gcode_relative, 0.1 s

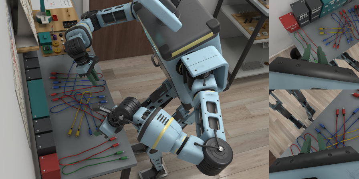R 391 -66 91, -41 28 -87, 57 82 0, 23. L 470 277 181, 36 -33 -87, -67 -74 0, 23. Base. Camera 668 898 1110, -32 -62 -72, -94 33 13

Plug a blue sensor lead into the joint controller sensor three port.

T1 G91 G1 X-3.5 Y9.8 Z-8.8 A0.2 B-0.1 C8.9 S23.3
